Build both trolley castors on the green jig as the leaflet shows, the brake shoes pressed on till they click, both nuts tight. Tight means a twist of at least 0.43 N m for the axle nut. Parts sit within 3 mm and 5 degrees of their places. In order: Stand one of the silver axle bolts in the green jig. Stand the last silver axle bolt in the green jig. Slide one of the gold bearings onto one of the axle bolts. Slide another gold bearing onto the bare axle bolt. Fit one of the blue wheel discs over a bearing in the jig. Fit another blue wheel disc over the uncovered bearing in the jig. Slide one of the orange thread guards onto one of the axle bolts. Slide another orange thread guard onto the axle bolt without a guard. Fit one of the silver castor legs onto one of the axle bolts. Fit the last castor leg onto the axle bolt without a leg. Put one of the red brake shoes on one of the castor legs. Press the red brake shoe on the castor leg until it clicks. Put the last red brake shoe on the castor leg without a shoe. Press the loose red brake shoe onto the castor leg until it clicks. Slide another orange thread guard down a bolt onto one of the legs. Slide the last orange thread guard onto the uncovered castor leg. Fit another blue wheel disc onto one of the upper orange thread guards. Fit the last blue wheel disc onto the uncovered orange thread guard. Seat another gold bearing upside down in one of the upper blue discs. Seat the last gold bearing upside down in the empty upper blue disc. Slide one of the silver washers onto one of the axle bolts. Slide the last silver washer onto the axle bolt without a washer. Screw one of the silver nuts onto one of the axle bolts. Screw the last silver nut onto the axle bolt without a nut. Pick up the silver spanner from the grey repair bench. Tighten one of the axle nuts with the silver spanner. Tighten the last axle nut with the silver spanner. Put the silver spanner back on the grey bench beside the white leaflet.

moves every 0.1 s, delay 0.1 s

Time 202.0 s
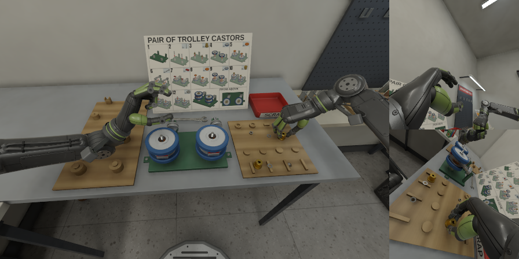C548 R580615351497600500401497511014t515532624i524560626m506562625r490540561l479540555e617575279 L481567336600500507503587451044t515483624i523424625m506424625r490460566l479461560e379560284 E500548

R492485498498501504500r500501497l500500498
R479480496496502511500
R467478493493504517500
R460477492491505521500r499501499l500501499
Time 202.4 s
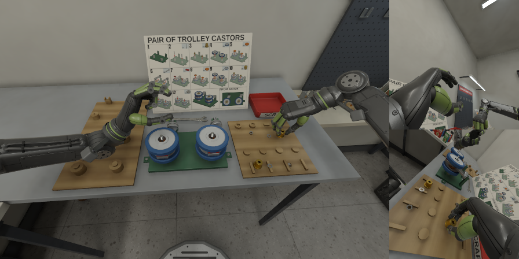C548 R576610350489599497401489513014t515532624i524560626m506562625r490541558l479540552e616575280 L481567336600500507503587451044t515483624i523424625m506424625r490460566l479461560e379560284 E500548

R458476492491505523500e495509500
R457476492492505524500
R457476492493505524500r500502499l500501499
R457478491493505524500
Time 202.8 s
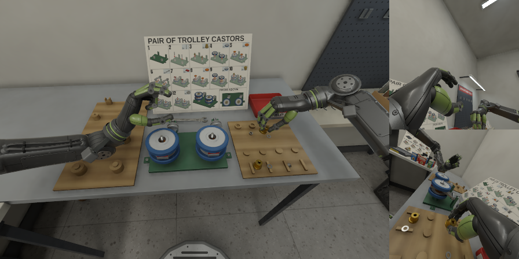C548 R557600347457589487411460523014t515532624i524560626m506562625r490541557l478541552e614580280 L481567336600500507503587451044t515483624i523424625m506424625r490460566l479461560e379560284 E500548

R457477491493505524500
R457477491493506524500
R456477491494506524500e490523493
R456477490495505524500e486525493
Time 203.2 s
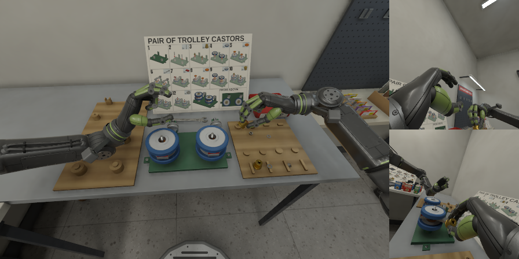C548 R537590343428567483432435535014t515531624i524560626m506562625r490543556l478542551e611589277 L481567336600500507503587451044t515483624i523424625m506424625r490460566l479461560e379560284 E500548

R456478490496505524500e480530493
R456478490496505525500
R455479490496505525500e460543492
R456478490497506524500e453543491
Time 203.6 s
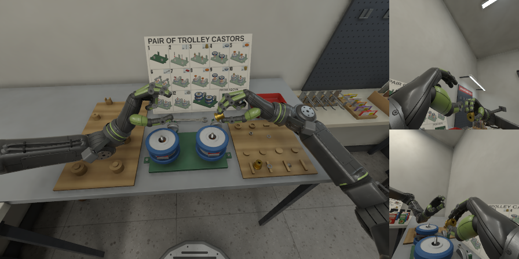C548 R517579340408536486462419545014t515531624i524560626m506562625r490543556l478542551e603601274 L481567336600500507503587451044t515483624i523424625m506424625r490460566l479461560e379560284 E500548

R459479490497505522500
R469484492498504517500
R479490495499503512500
R490495497
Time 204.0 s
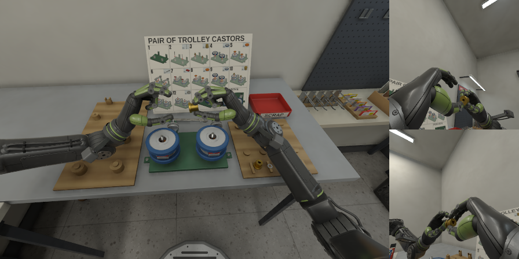C548 R500570337400505492492414550014t515531624i524560626m506562625r490543556l478542551e584617271 L481567336600500507503587451044t515483624i523424625m506424625r490460566l479461560e380560284 E500548

hold
hold
hold
hold
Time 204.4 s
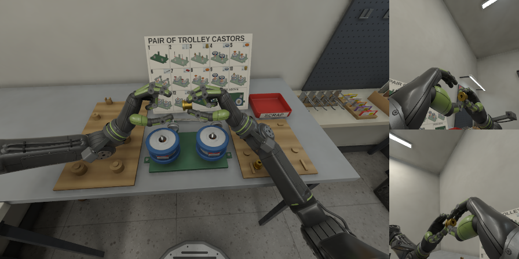C548 R497568336400500494497414550014t515531624i524560626m506562625r490543556l478542551e580619270 L481567336600500507503587451044t515483624i523424625m506424625r490460566l479461560e379560284 E500548

hold
hold
hold
R502499498
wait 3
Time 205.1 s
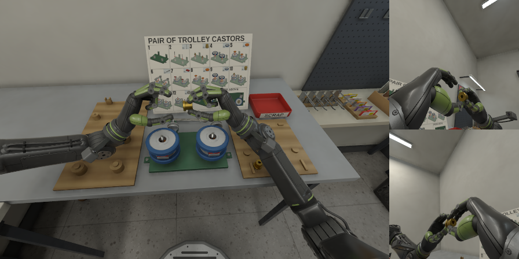C548 R498568336400500494497414550014t515531624i524560626m506562625r490543556l478542551e580619270 L481567336600500507503587451044t515483624i523424625m506424625r490460566l479461560e379560284 E500548

L507500500500501498500
L514501502500501496500
L517501503500501496500
L518500502500500497500
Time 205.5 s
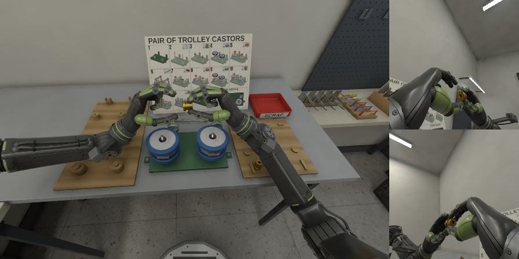C548 R498568336400500494497414550014t515531624i524560626m506562625r490543556l478542551e580619270 L485568337600496506506587451044t515483624i523424625m506424625r490460566l479461560e382562287 E500548

L516499500500500498500
L512499499
L506499499
hold
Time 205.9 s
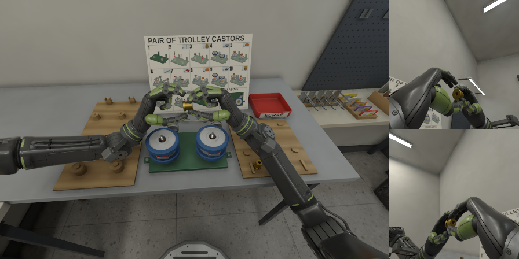C548 R497568336400500494497414550014t515531624i524560626m506562625r490543556l478542551e580619270 L490568337600494506508587451044t515483624i523424625m506424625r490460566l479461560e386565291 E500548

hold
Lt500495500i500505500m500505500
L501499499
Lt500495500i500505500m500505500
Lt500496500i500504500m500505500
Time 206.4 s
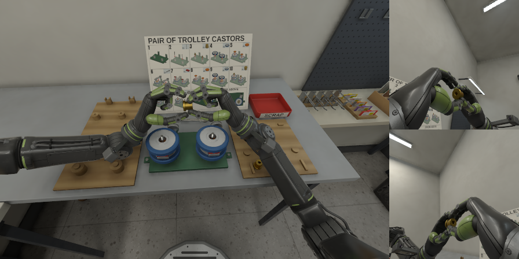C548 R497568336400500494497414550014t515531624i524560626m506562625r490543556l478542551e580619270 L491568338600494506508587451036t515479624i523428625m506428625r490460566l479461560e386565291 E500548

Lt500496500i500504500m500505500
Rt502508498i499494498m500496499 Lt500501500i500504500m500505500
Lt500502500i500504500m500505500
Li500504500m500505500
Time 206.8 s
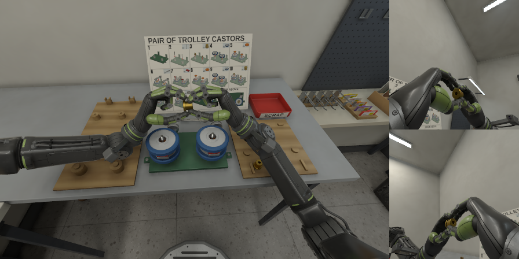C548 R498568336400500494497414550014t516531624i524560626m506562625r490543556l478542551e580619270 L491568337600494506508587451029t515478624i523433625m506434625r490460566l479461560e386565291 E500548

Li500505500m500505500
Li500505500m500505500
Li500505500m500505500
Li500501500m500505500
